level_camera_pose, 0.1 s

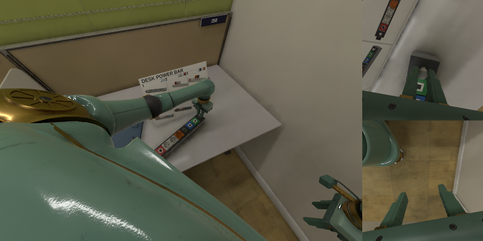R 435 500 -26, 0 100 0, 79 0 61, 58. L 119 600 460, 0 100 -1, 70 -1 -71, 17. Base. Head 37 56. Camera 1423, 0 83 56, 100 0 0
R609625243500600500579500561058 L530650365500600499570499429017 B500500500 E500500

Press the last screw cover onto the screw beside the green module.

L530650365500600499570499429000
